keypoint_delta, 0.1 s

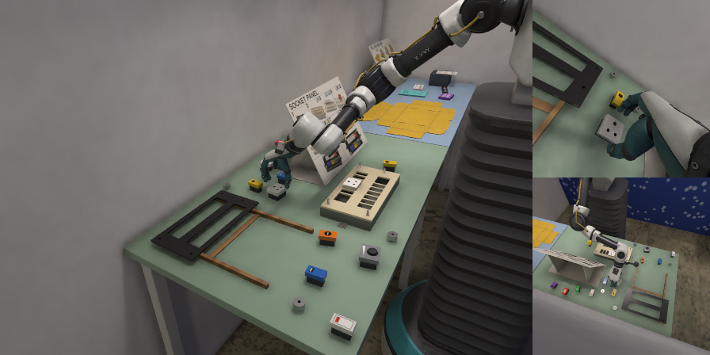R 11 542 953, 1 100 1, -77 0 64, 63, tips 15 8 124, 24 85 126, 6 86 125, -10 40 66, -21 39 60. Base. Camera 599, -2 48 87, 100 4 0

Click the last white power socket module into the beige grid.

R501513500496499500502499494t500500500i500500500m500500500r500501499l500500500
